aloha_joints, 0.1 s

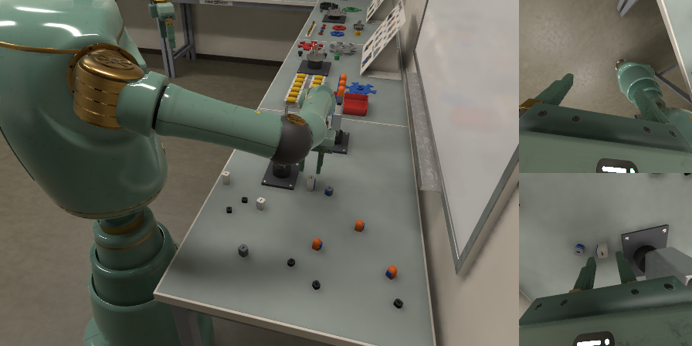R joints 75 27 -87 77 -135 96 151, 528 -153 81, 0 1 -100, -78 63 0, 36. L joints -33 80 58 128 151 -142 87, 293 438 304, 0 0 -100, 0 -100 0, 110. Torso joints 367. Base. Camera 46 -850 711, 33 72 -61, 91 -42 0
[-0.583, 1.389, 1.020, 2.240, 2.637, -2.480, 1.515, 1.00, 1.313, 0.471, -1.515, 1.350, -2.361, 1.669, 2.643, 0.33, 0.367, 0.000, 0.000, 0.000]

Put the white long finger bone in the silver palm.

[-0.583, 1.390, 1.020, 2.239, 2.636, -2.479, 1.515, 1.00, 1.273, 0.452, -1.514, 1.288, -2.365, 1.621, 2.625, 0.33, 0.367, 0.000, 0.000, 0.001]
